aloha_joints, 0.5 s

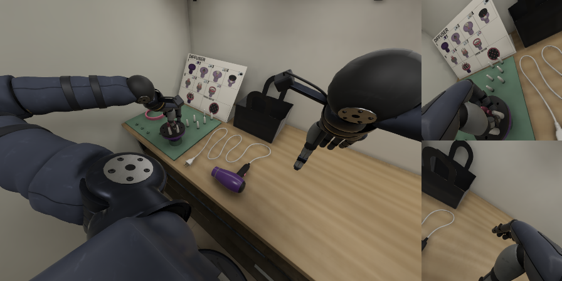R joints 113 7 -84 107 -102 98 -82, 435 76 235, 0 0 -100, 100 0 0, 96, tips 15 -12 123, 21 106 124, 4 106 125, -13 107 122, -28 104 102. L joints 64 130 -67 136 75 -53 50, 298 504 133, 0 0 -100, -86 -50 0, 1, tips 15 -35 124, 16 -57 125, 6 -45 62, -10 -43 56, -22 -42 51. Torso joints 582. Base. Head 49 44. Camera 104 62 496, 47 54 -70, 76 -65 0
[1.109, 2.275, -1.161, 2.378, 1.317, -0.922, 0.877, 0.01, 0.015, -0.035, 0.124, 0.016, -0.057, 0.125, 0.006, -0.045, 0.062, -0.010, -0.043, 0.056, -0.022, -0.042, 0.051, 1.973, 0.125, -1.463, 1.864, -1.782, 1.712, -1.430, 1.00, 0.015, -0.012, 0.123, 0.021, 0.106, 0.124, 0.004, 0.106, 0.125, -0.013, 0.107, 0.122, -0.028, 0.104, 0.102, 0.582, 0.000, 0.000, 0.000, 0.859, 0.774]

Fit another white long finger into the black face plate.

[1.109, 2.291, -1.086, 2.363, 1.404, -0.962, 0.830, 0.09, 0.015, -0.031, 0.124, 0.015, -0.062, 0.125, 0.006, -0.044, 0.069, -0.010, -0.041, 0.061, -0.021, -0.040, 0.056, 1.973, 0.124, -1.464, 1.863, -1.782, 1.712, -1.430, 1.00, 0.015, -0.012, 0.123, 0.021, 0.106, 0.124, 0.004, 0.106, 0.125, -0.013, 0.107, 0.122, -0.028, 0.104, 0.102, 0.581, 0.000, 0.000, 0.000, 0.859, 0.774]
